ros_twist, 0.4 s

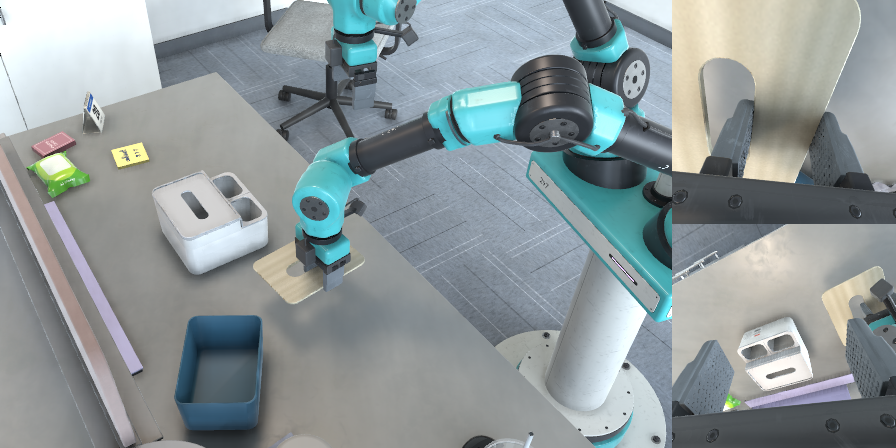R 612 -200 1109, 0 0 -100, 0 100 0, 94. L 739 -6 856, 0 0 -100, -33 94 0, 48. Camera 1012 817 1777, -25 -69 -68, -94 34 0

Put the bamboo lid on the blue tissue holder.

right_twist: {linear: {x: 0.000, y: 0.000, z: 0.000}, angular: {x: 0.00, y: 0.00, z: 0.00}}
right_gripper: {position: 0.094}
left_twist: {linear: {x: 0.036, y: 0.035, z: 0.036}, angular: {x: 0.00, y: 0.00, z: 0.23}}
left_gripper: {position: 0.041}
